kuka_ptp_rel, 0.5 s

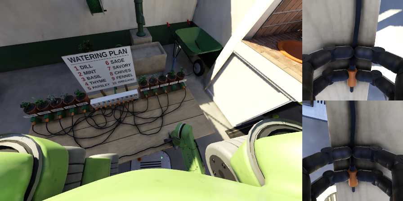R joints -8 -39 9 132 135 127 129, 225 -174 1, 0 0 -100, 97 24 0, 0, tips 19 -8 132, 18 7 132, -18 11 129, -18 -12 130. L joints 93 -13 20 101 127 139 47, 63 514 -1, 0 -1 -100, -97 -22 0, 0, tips 18 9 131, 18 -7 131, -18 -12 129, -18 11 129. Torso joints 732. Base. Camera 99 -3 764, 53 -3 -85, -6 -100 0

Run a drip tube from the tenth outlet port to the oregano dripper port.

R: PTP_REL {A1 -0.57, A2 0.13, A3 1.42, A4 1.40, A5 -4.18, A6 5.26, A7 -3.28}
R: SET_thumb({thumb_x 0.0, thumb_y 0.9, thumb_z -1.4})
R: SET_index({index_x 0.0, index_y -1.7, index_z -1.9})
R: SET_middle({middle_x 0.0, middle_y -1.1, middle_z -1.9})
R: SET_ring({ring_x 0.0, ring_y 1.6, ring_z -1.8})
L: PTP_REL {A1 -0.77, A2 -0.82, A3 1.26, A4 2.09, A5 -3.08, A6 3.54, A7 -2.26}
L: GRIP(0.2)
L: SET_thumb({thumb_x 0.0, thumb_y -1.0, thumb_z -1.0})
L: SET_index({index_x 0.0, index_y 1.3, index_z -1.5})
L: SET_middle({middle_x 0.0, middle_y 1.7, middle_z -1.4})
L: SET_ring({ring_x 0.0, ring_y -1.6, ring_z -1.4})
SET_torso({t1 -9.6})
